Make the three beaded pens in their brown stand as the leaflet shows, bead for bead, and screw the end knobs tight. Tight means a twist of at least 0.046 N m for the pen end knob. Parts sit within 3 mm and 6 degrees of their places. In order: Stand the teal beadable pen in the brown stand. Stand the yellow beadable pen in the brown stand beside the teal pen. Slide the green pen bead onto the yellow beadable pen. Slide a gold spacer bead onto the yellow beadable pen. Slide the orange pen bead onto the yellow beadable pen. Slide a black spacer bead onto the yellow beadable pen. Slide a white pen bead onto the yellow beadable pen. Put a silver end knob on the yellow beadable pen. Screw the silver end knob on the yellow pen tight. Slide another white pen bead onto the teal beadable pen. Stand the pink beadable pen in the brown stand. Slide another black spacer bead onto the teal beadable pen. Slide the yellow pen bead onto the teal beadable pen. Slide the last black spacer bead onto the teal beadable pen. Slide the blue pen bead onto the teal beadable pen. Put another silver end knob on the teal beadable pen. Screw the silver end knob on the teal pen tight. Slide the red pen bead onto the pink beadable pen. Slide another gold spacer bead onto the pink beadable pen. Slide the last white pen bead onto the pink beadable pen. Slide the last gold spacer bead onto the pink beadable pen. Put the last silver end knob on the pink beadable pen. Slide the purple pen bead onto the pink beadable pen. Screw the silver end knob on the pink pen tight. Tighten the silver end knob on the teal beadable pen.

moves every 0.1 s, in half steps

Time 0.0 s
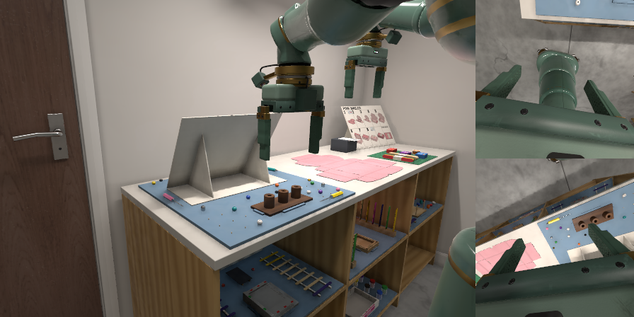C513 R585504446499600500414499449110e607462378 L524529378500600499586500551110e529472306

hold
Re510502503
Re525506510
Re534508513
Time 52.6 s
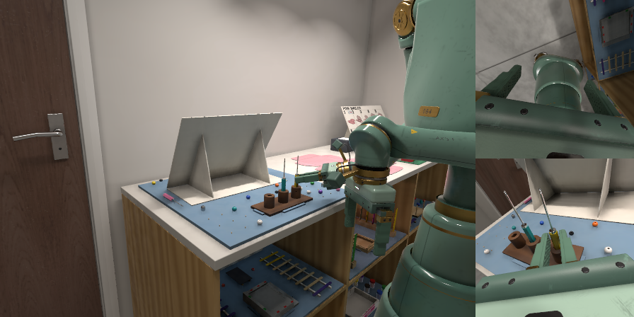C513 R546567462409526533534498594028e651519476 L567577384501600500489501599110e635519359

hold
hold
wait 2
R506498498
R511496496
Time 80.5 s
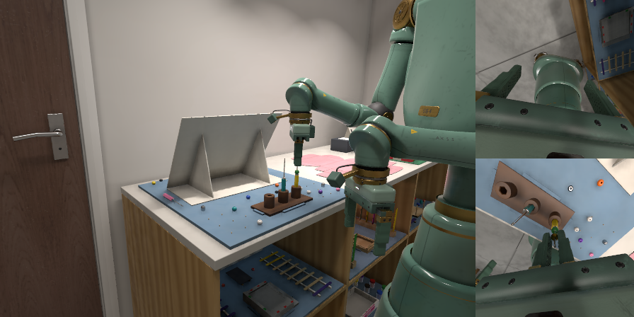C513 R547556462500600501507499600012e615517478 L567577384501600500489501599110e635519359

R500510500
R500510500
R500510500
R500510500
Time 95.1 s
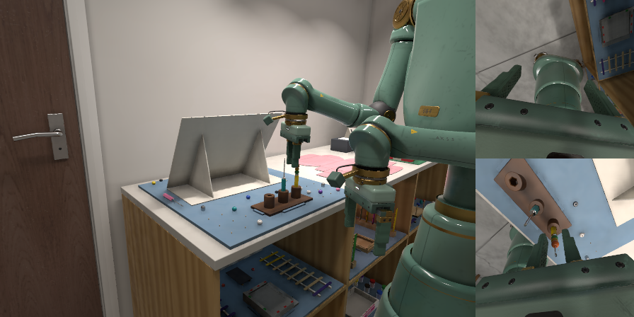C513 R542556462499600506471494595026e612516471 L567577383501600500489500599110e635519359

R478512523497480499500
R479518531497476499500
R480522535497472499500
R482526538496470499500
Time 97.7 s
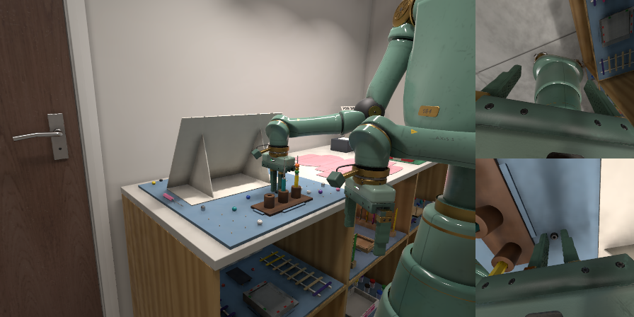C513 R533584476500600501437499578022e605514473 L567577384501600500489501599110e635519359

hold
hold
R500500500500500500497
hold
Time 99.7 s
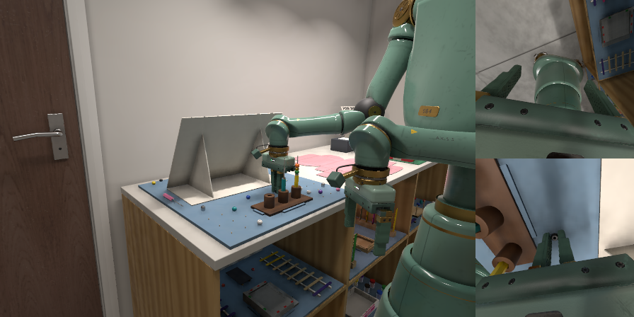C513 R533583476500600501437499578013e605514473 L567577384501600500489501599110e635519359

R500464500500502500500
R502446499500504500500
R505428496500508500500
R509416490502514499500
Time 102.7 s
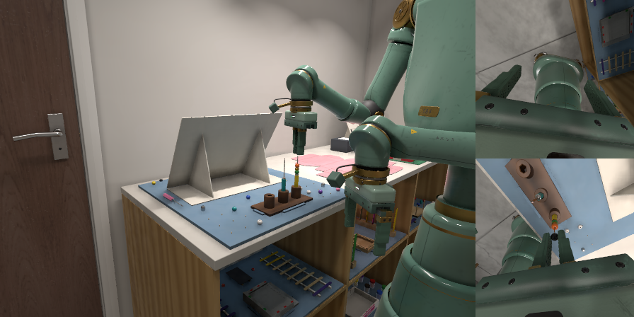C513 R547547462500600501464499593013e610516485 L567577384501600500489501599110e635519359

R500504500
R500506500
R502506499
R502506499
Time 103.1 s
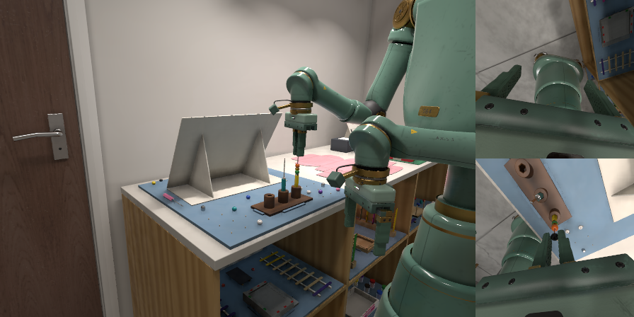C513 R547548462500600501464499593013e611516483 L567577384501600500489501599110e635519359

R500508500
R500510500
R500510500
R500510500
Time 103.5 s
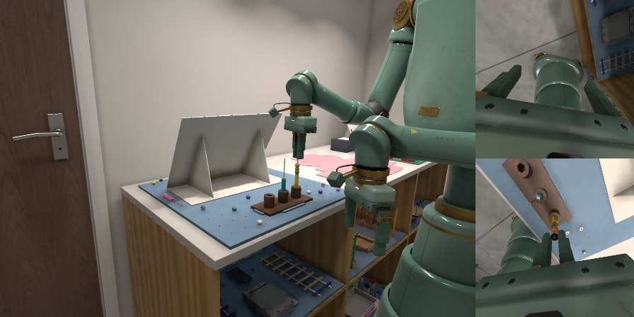C513 R547550462500600501464499593013e612517481 L567577384501600500489501599110e635519359

R502510499
R502510499
R500510500
R500510500
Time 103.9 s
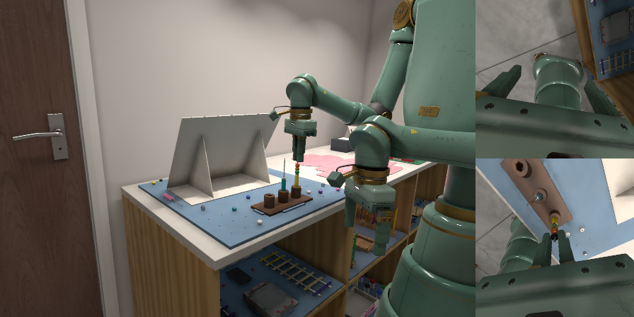C513 R547553462501600501464499593013e614517479 L567577384501600500489501599110e635519359

R500508500
hold
hold
hold
R500498500500500500513
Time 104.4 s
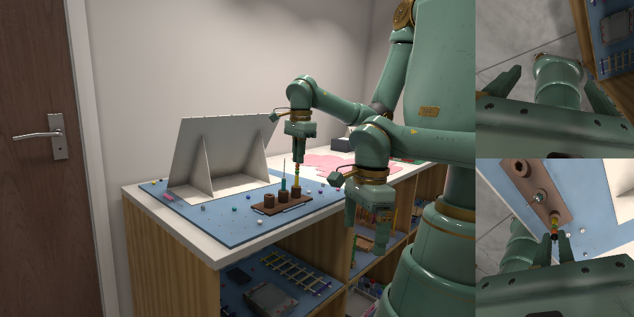C513 R547554462500600501464499593013e614517478 L567577384501600500489501599110e635519359

hold
R500500500
hold
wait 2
R503498501
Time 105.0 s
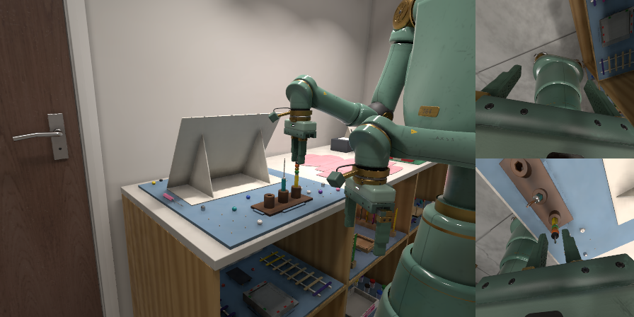C513 R547554462500600501464499593026e614517478 L567577384501600500489501599110e635519359

R507498502
R512498504
R517498507500502500500
R520498508500504500500
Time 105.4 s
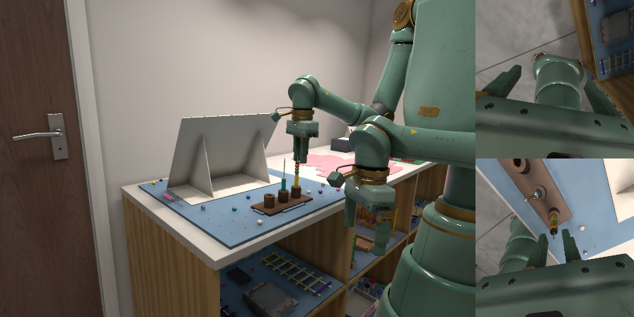C513 R549553463500600501465499593026e616518479 L567577384501600500489500599110e635519359

R519498510500508500500
R515502514500514500500
R512504515500522500500
R509508514500528500500
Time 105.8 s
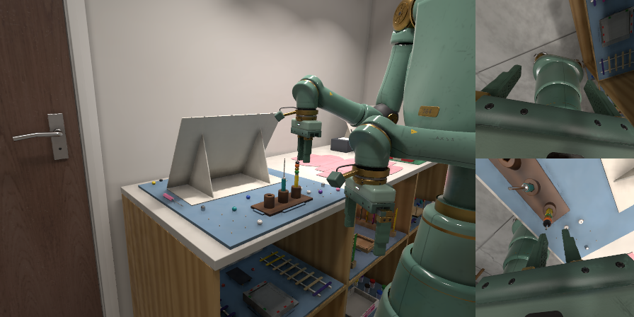C513 R553554465500600501474499597026e620519479 L567577384501600500489501599110e635519359

R508510516500532500500
R506512517500534500500
R506512517500534500500
R504512518502534499500
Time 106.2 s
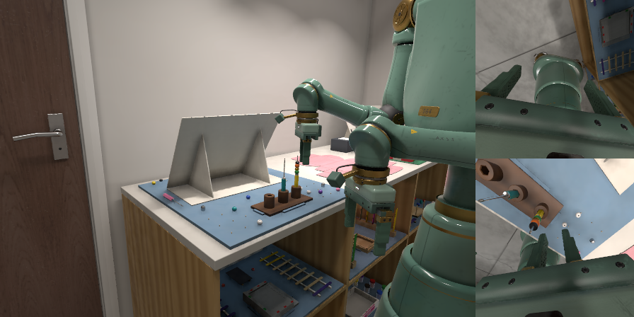C513 R554556468500600500496500600026e623519474 L567577384501600500489501599110e635519359

R505512520502536499500
R504512518500536500500
R504512518501536502500e508500493
R504510518501534502500
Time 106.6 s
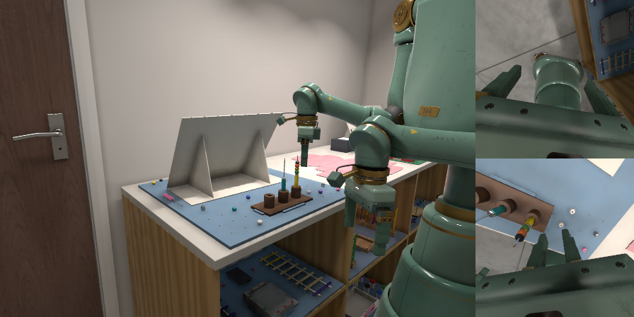C513 R555559473501600501526499597026e625519470 L567577383501600500489500599110e635519359

R504510518500534500500e506500500
R504510518500536500500e505502509
R504512518500536500500e507502513
R505518520500534500500e507502508
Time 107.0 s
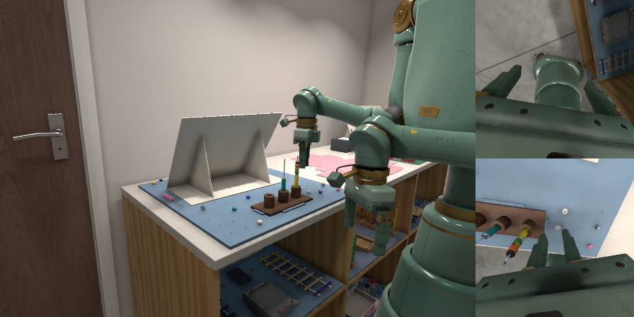C513 R557561476501600500550499586026e626520472 L567577383501600500489501599110e635519359

R505524520500534500500e507500502
R503536520500534500500e507500495
R500546519500534500500e506500500
R500548519501530502500e503502503
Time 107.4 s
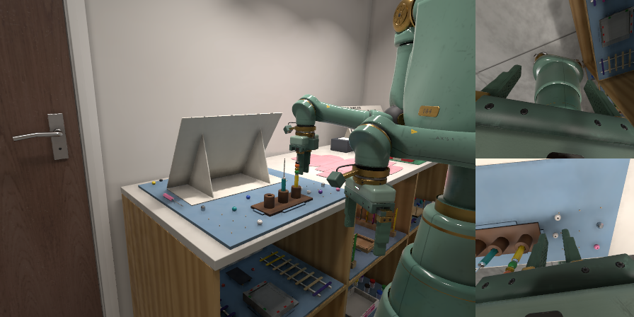C513 R557569480501600500571499571026e627520472 L567577384501600500489500599110e635519359

R501548521503526501500
R501540515500516500500e500500494
R501530508500510500500e499500503
R501522504
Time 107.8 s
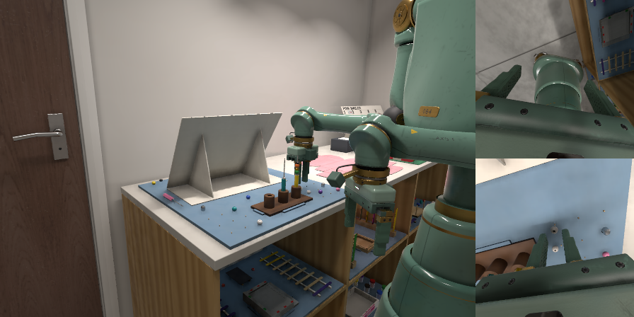C513 R557577483501600500579499561026e627520471 L567577383501600500489500599110e635519359

R501518502
R500516500
R500514500
R500510500e502500506
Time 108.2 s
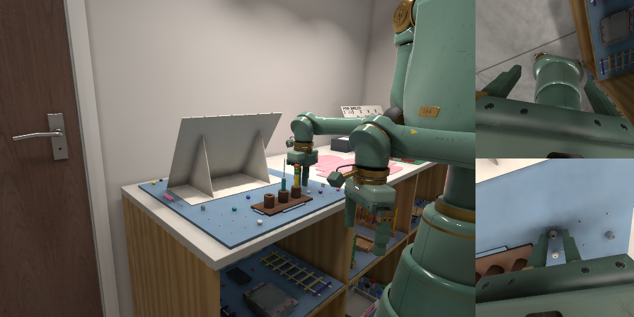C513 R557582483501600500580499560026e627520471 L567577384501600500489500599110e635519359

R500504500
R501502502
hold
hold
hold
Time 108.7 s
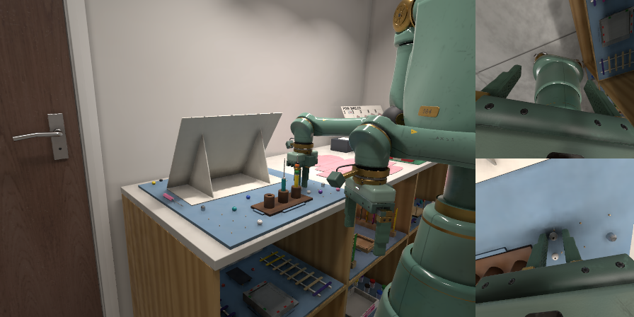C513 R557583483501600500580499560026e627520472 L567577384501600500489500599110e635519359

hold
R500502500500500500496
R499504498
R499506496
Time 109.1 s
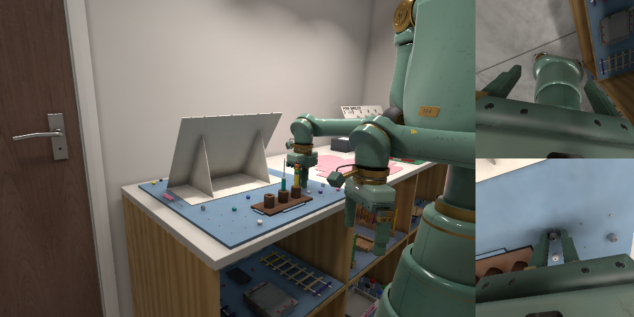C513 R557583483501600500580499560022e627520471 L567577384501600500489501599110e635519359

R499506498
hold
hold
R499500498500500500497
R499500498500500500497
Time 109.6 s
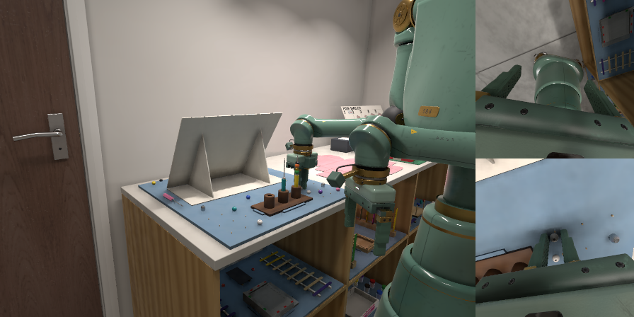C513 R557584483501600500580499560022e626520471 L567577384501600500489501599110e635519359

hold
R500500500500500500497
Re503500508
R502500499500500500497
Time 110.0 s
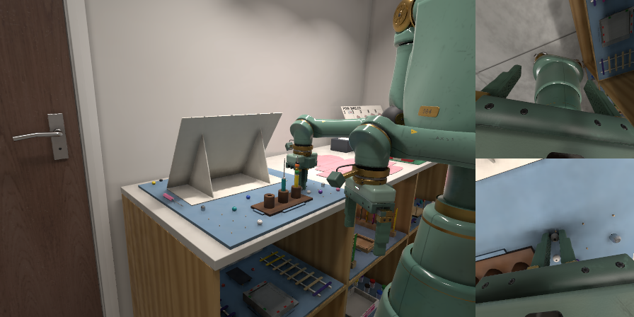C513 R557584483501600500580499560016e626520471 L567577384501600500489500599110e635519359

R503498501
R501498502500500500497
R500500500
R500500500500500500497
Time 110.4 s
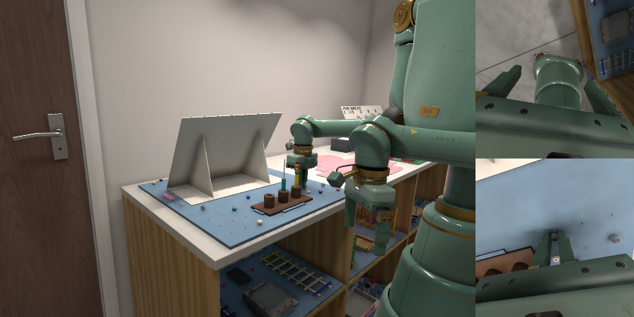C513 R557584483501600500580499560014e627520472 L567577384501600500489501599110e635519359

R500500500500500500497
R500500500500500500497
R500500500500500500497
R500498500500500500497
R500498500500500500497
R500500500500500500497
R500500500500500500497
R500500500500500500497
R500500500500500500497
R502498499500500500497
R502496499500500500497
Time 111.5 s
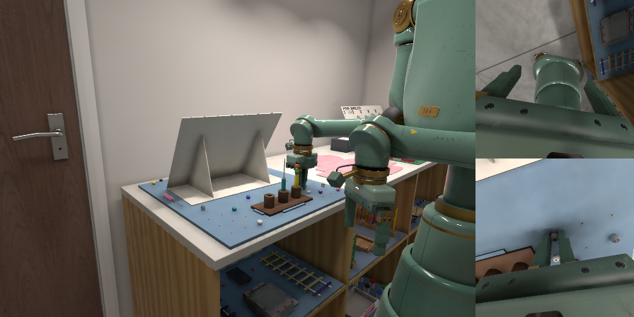C513 R557584483501600500580499560014e627520472 L567577384501600500489501599110e635519359

R500490500501500502497
R499478498501500502497
R501464496500498500497
R499446490499494498500
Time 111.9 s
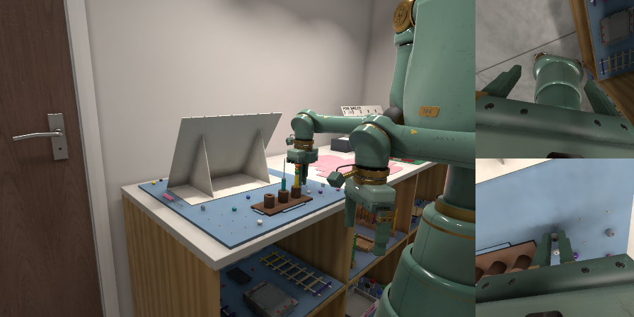C513 R557578482500600501579499561014e628520472 L567577384501600500489501599110e635519359

R497432484499490498500
R492418477500488500500e490500538
R491412474500486500500
R488408466499482498500
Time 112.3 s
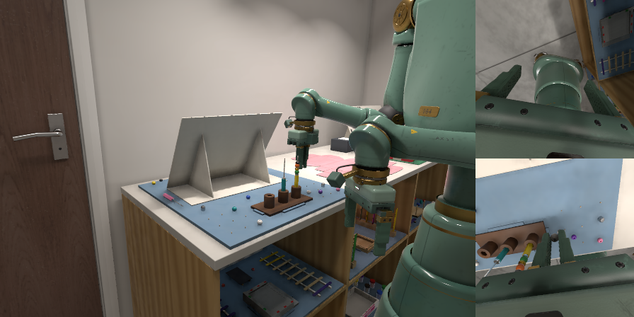C513 R555560477500600501573499568014e626520479 L567577384501600500489501599110e635519359

R484412461497480499500
R483426457497484499500
R482440455499486498500
R483460457499490498500
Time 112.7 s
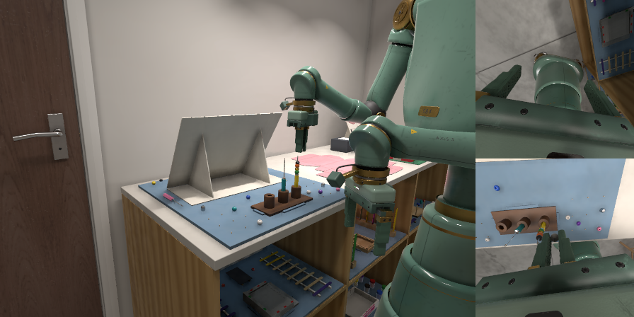C513 R551546469500600501565499576014e615516490 L567577384501600500489501599110e635519359

R484478461497494499500
R486490467
R491498474
R495500480
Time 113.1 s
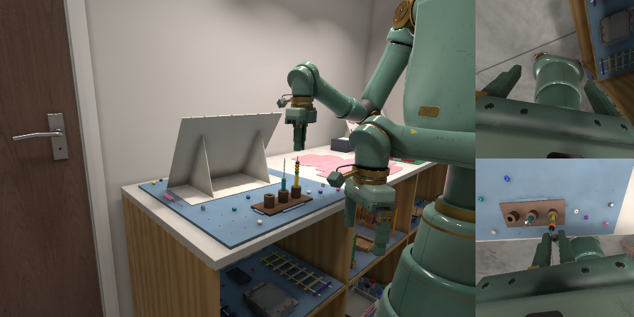C513 R549544462501600500563499577014e609515489 L567577384501600500489501599110e635519359

R497500491500500500497
hold
hold
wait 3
R502500499
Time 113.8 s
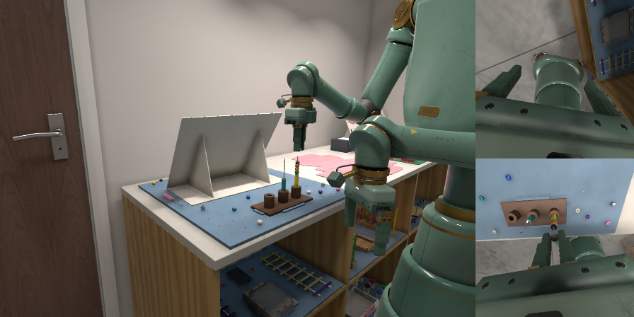C513 R549544461501600500563499577014e609515488 L567577384501600500489501599110e635519359

R499502498
R499504498
R499506498
R500506500
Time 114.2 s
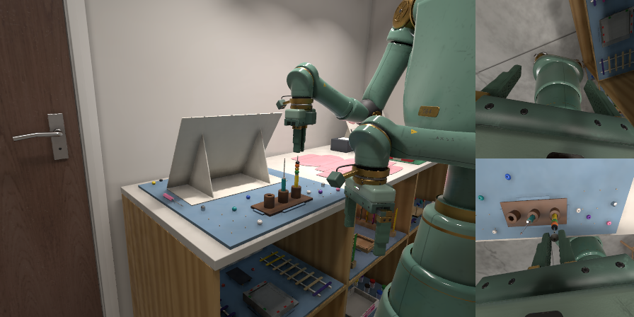C513 R548545461501600500563500577014e609515486 L567577384501600500489501599110e635519359

R500506500
R500506500
R501506497
R501506497e504502499
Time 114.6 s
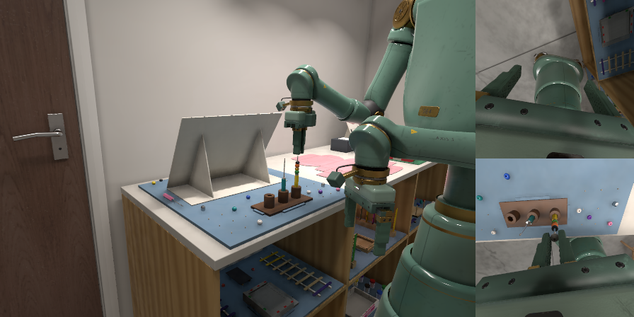C513 R548547461501600500564499577014e610516484 L567577384501600500489501599110e635519359

R500506500
R501506502
R501504502
R500504500
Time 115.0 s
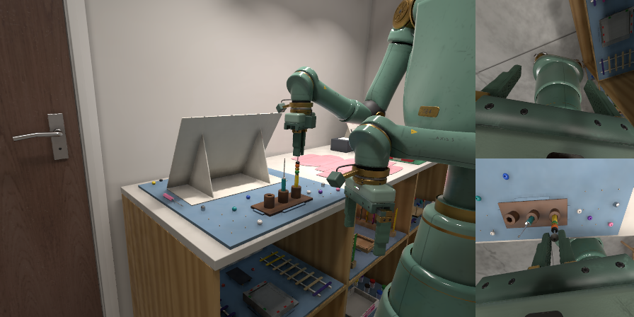C513 R548548461501600500563500577014e611516484 L567577384501600500489501599110e635519359

R502506499
R502508499
R500508500
R500508500
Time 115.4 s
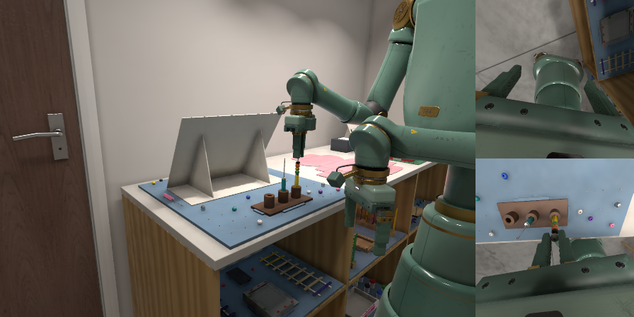C513 R548549461501600500563499577014e612517482 L567577384501600500489501599110e635519359

R500508500
R500508500
R502508499
hold
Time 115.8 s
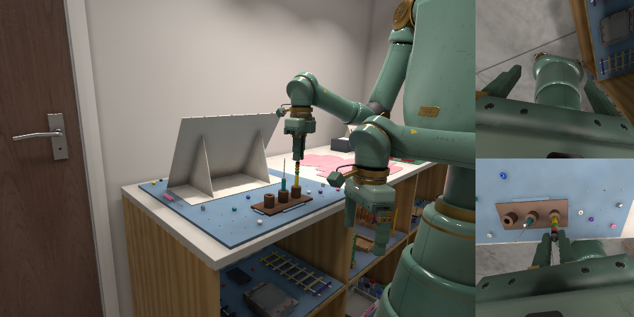C513 R548552461501600500563499577014e613517480 L567577384501600500489501599110e635519359

R500502500
hold
hold
hold
R500498500500500500515
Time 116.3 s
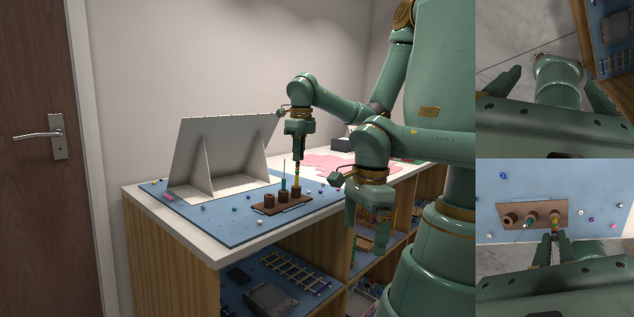C513 R548552461501600500563499577014e613517480 L567577384501600500489501599110e635519359

R500498500500500500512
hold
hold
hold
hold
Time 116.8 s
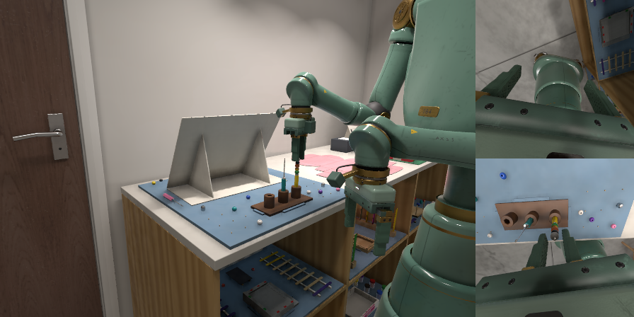C513 R548552461501600500563499577026e613517480 L567577384501600500489501599110e635519359

R500496500
R500492500
R502486499
R503482501
